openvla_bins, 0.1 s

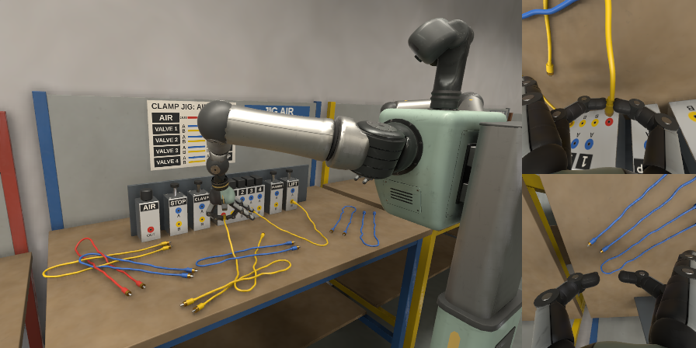R 515 25 1374, -8 94 32, -83 11 -55, 24, tips 0 -22 129, 23 100 132, 0 20 130, -23 99 132. L -134 171 1126, 5 87 50, -99 12 -10, 6, tips 0 14 127, 23 -101 131, 0 -10 129, -23 -104 128. Base. Camera 527, 4 -97 -25

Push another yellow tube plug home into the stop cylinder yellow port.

128 128 128 128 128 128 50 128 128 128 128 128 128 128 128 128 128 128 128 111 130 123 129 118 120 0 128 128 128 128 128 128 128 128 128 128 128 128 128 128 128
